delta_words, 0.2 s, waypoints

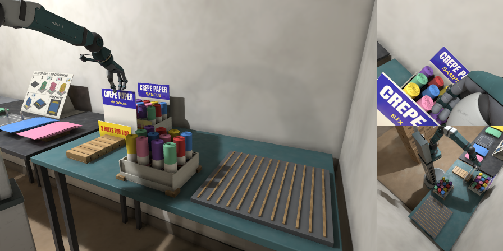R -329 196 1105, 3 100 1, 46 -3 89, 22, tips 15 28 125, 21 65 125, 4 65 125. Base. Camera 432, 0 32 95, 100 0 0

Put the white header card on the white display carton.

R down 6 close 1t500500500i500500500m500501500 B500500500
